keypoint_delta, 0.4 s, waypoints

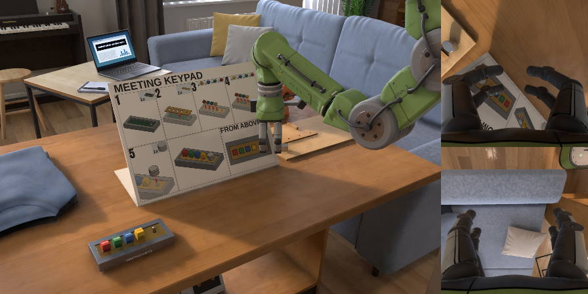R 937 367 1471, 0 100 0, -85 0 -53, 126, tips 18 -74 147, 18 74 147, -18 74 147, -18 -74 147. L 135 485 940, 8 100 -1, -13 0 -99, 34, tips 18 25 130, 18 -25 130, -18 -25 131, -18 25 131. Base. Camera 574, 0 46 89, 100 -1 0

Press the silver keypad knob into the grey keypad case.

R500500500500500500500500500 L574502563534498510483498513i500500500m500500500r500500500 B500500500
